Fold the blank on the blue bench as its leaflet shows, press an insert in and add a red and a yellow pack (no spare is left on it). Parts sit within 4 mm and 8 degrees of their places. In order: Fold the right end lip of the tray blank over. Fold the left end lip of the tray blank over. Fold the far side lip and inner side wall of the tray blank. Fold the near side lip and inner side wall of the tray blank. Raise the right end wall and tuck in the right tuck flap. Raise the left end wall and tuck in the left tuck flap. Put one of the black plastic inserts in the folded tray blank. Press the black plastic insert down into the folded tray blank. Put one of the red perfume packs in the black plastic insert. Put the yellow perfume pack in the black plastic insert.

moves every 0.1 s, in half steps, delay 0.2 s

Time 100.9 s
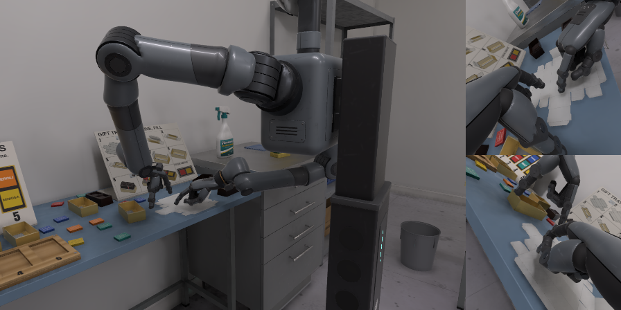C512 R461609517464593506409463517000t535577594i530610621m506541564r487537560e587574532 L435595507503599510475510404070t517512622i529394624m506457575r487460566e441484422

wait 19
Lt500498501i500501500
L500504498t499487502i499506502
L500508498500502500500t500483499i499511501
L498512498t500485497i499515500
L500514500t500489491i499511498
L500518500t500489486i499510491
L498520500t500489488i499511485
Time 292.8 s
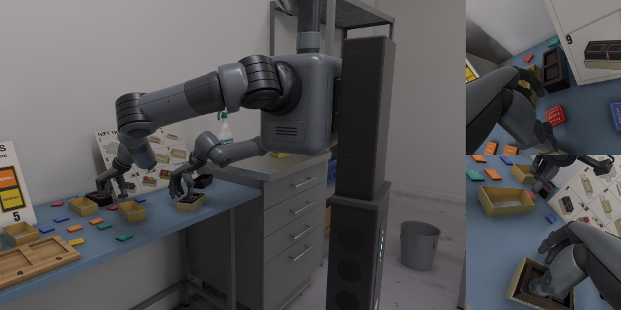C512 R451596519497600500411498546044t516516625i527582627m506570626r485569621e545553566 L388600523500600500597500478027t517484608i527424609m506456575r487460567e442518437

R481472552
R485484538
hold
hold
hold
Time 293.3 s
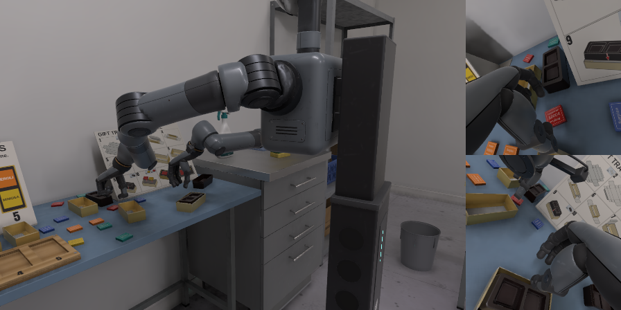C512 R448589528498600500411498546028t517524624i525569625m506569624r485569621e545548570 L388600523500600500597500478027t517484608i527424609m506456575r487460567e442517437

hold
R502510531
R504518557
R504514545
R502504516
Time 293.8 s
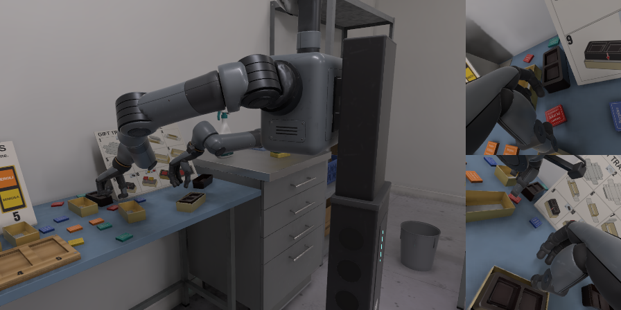C512 R448590530498600501411498546027t517525624i525569625m506569624r485569621e546548571 L388600523500600500597500478027t517484608i527424609m506456575r487460567e442517437

hold
hold
hold
hold
Rt504502500i500504501m500501500
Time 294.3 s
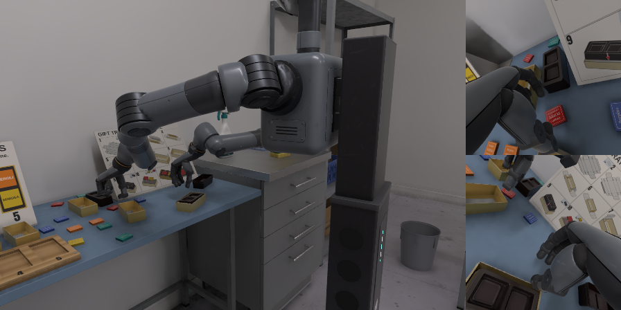C512 R448591536498600500411498546027t517525624i525569625m506569624r485569621e549547573 L388600523500600500597500478027t517484608i527424609m506456575r487460567e442517437

Rt527514498i502522500m500513504r500505501
Rt547533486i505549491m500539503r498526502
Rt547551469i506558479m500568488r496547496
Rt522559458i505546477m500565477r494563478
Rt495548464i503527480m500539479
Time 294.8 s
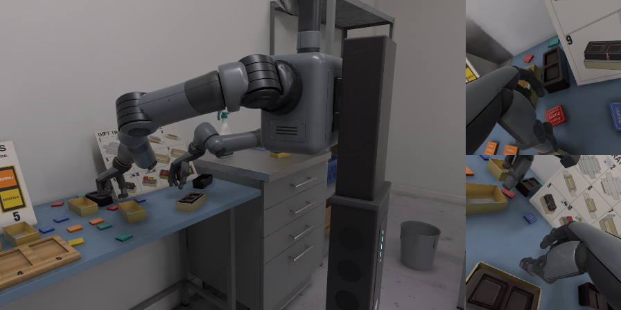C512 R448591536498600500411498546038t555545618i529604622m506595629r484585624e549547573 L388600523500600500597500478027t517484608i527424609m506456575r487460567e442517437

Rt486527480m500515488
Rt491509495i500501499m500503497
Rt497494505i497478518m500480513r501492506
Rt493480511i494445529m500432517r504456519
Rt482466510i492422522m500404486r508414501
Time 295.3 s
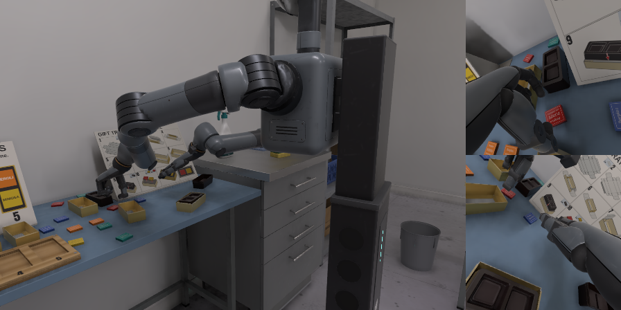C512 R448591536498600500411498546027t562600577i533639601m506648607r479640602e549547573 L388600523500600500597500478027t517484608i527424609m506456575r487460567e442517437

Rt470457502i493430506m500422458r507415464
Rt472463495i496457496m500463457r504448448
Rt480477493
Rt488489496m500498493
Rt491497496m500500495r500500496
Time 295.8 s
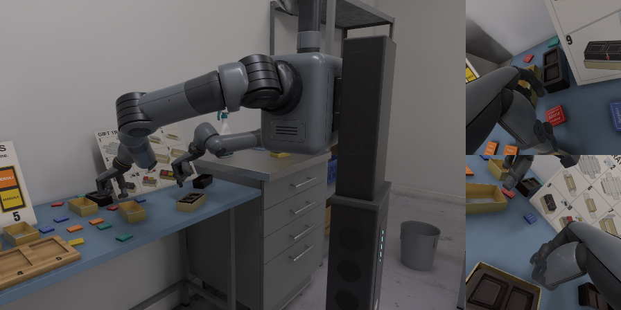C512 R448591536498600500411498546000t535552587i523544622m506544582r487541574e549547573 L388600523500600500597500478027t517484608i527424609m506456575r487460567e442517437

R506502485t491498495i501508504
R518502456t491497496i501508504
R527504435t491498495i501506503
R530506429t491498496i500504502e491516479
R530514431e491516479
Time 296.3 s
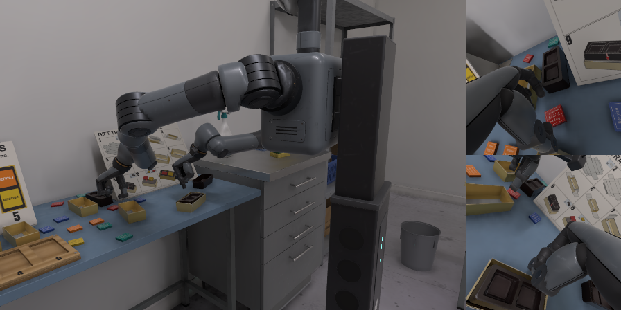C512 R451592530498600500411498546000t535547586i523540621m506544575r487540567e549549572 L388600523500600500597500478027t517484608i527424609m506456575r487460567e442517437

R527520435
R521520452t491498497
R509510477t491498496
Rt491498497
R500500500t491498496
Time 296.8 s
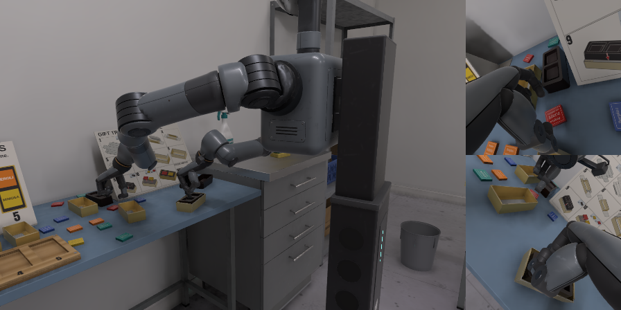C512 R457596514497600500411498546000t535546586i523538620m506544575r487540567e548554566 L388600523500600500597500478027t517484608i527424609m506456575r487460567e442517437

Rt491498497
R500502500t491498496
R500510500t491498497
R500514500t491498496
R500514500t491498497
R500512500t491499496
R500512500t491499497i501508504
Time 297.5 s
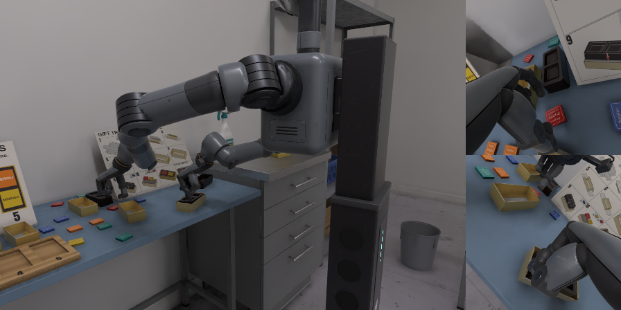C512 R457598514498600500411498546000t534545585i523537620m506544575r487540567e548554565 L388600523500600500597500478027t517484608i527424609m506456575r487460567e442517437

R502512498t491499496i501510504
R502512498500500498500t491499497i501512505
Ri501513506
Ri501515506
Ri501516506
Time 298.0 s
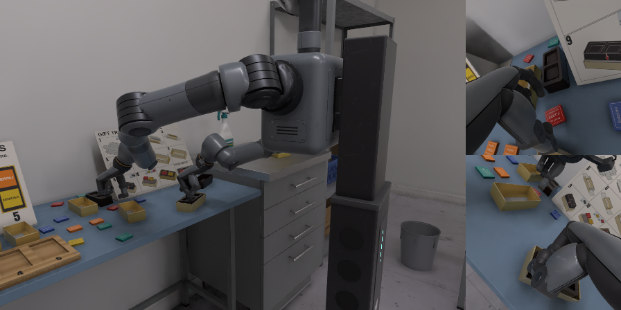C512 R457598514497600500411498546000t534544585i523536619m506544575r487540567e548555565 L388600523500600500597500478027t517484608i527424609m506456575r487460567e442517437

R502508500t491499496i501516507
R502498502t491499497i502518507
R495496505t497501498i501517507
R489500507t499500498i501514505
R491504505t498500498i501512504
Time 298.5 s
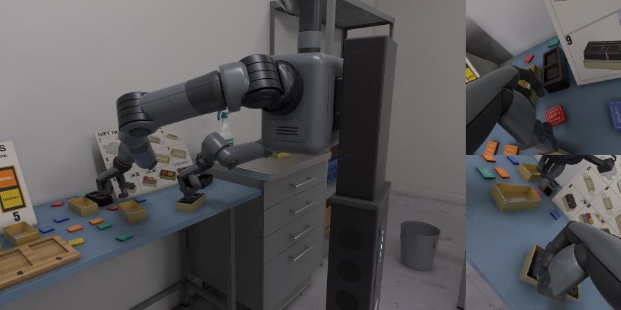C512 R457597514498600500411498546000t526543583i523543622m506544575r487540567e548554565 L388600523500600500597500478027t517484608i527424609m506456575r487460567e442517437

R497512504i501510503
R500518502i501510502
R500524502i501509502
R502528502i501506502
R502534502i500505502
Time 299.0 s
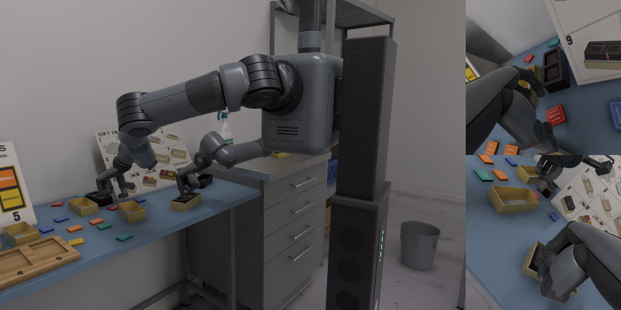C512 R455597514497600500411497546000t524544581i524553626m506544575r487540567e547554565 L388600523500600500597500478027t517484608i527424609m506456575r487460567e442517437

R502536502
R504540501
Ri501506502
Ri500505502
R508538501
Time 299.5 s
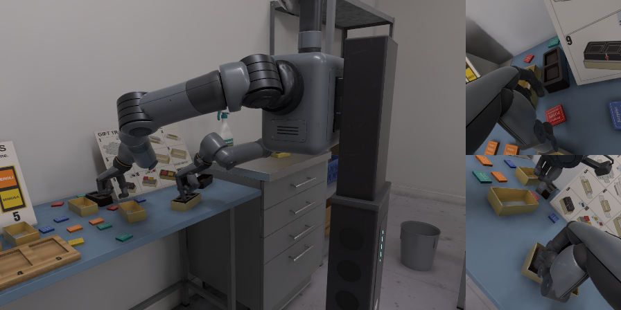C512 R455597515495600500411495546000t524544581i524550624m506544575r487540567e547554564 L389600523500600500597500478027t517484608i527424609m506456575r487460567e442517437

hold
Ri500505501
R506536501
R504530501i500502500e496498499
R500526502i500503501
R495520503i500501501
R494514503i500501501
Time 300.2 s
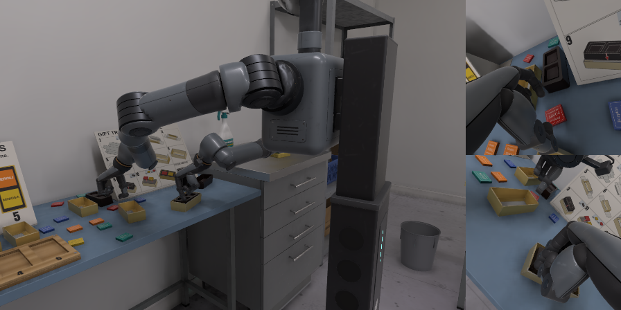C512 R454597515495600500412496546000t524544581i524549624m506544575r487540567e547554564 L388600523500600500597500478027t517484608i527424609m506456575r487460567e442517437

R491508505i500502501
R489502505i500501501
R489494505i500501501
R489488507i500499500
R484484514i500501500
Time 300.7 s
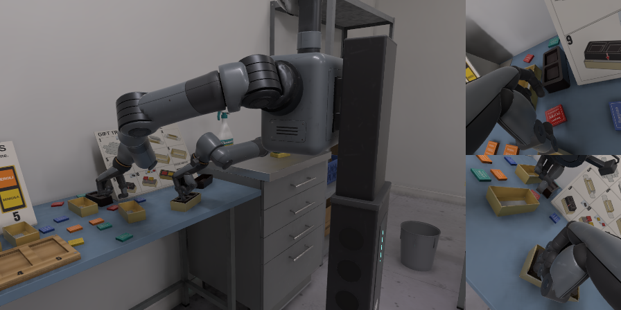C512 R452598516498600500411498546000t524544581i523543622m506544575r487540567e545553564 L388600523500600500597500478027t517484608i527424609m506456575r487460567e442517437

R484486514t500501500
Ri500501500
Ri500502501
hold
Ri500501500
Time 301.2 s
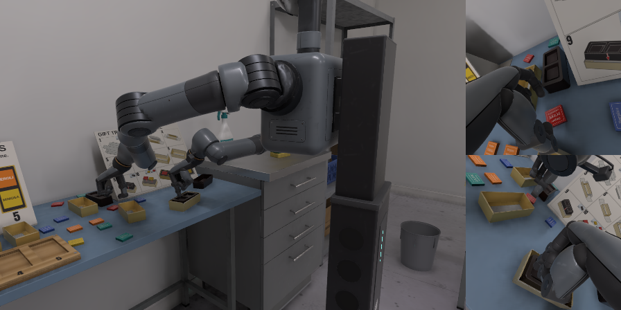C512 R449595518498600500411498546000t524543581i523546624m506544575r487540567e543552565 L388600523500600500597500478027t517484608i527424609m506456575r487460567e442517437

R490502503i500499500
R471506506
R467510508
R481514503
R496512499
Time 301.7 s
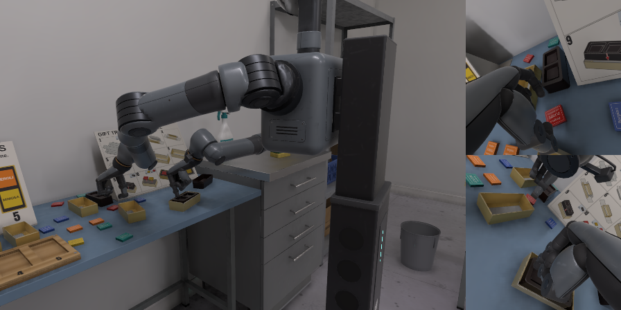C512 R446595519498600500411498546000t524544581i524547624m506544575r487540567e541551564 L388600523500600500597500478027t517484608i527424609m506456575r487460567e442517437

R502510500
R504510501i500499500
hold
hold
hold
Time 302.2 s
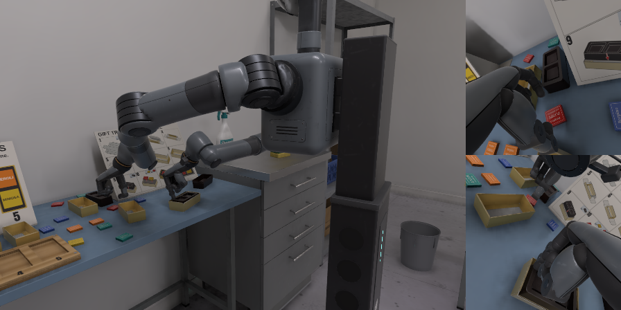C512 R444597519497600500411498546000t524544581i523547624m506544575r487540567e540552563 L388600523500600500597500478027t517484608i527424609m506456575r487460567e442517437

R502514500
R502520500e500500502
R504524501i500501500
R504528501
R504532501i500502501
R504534501
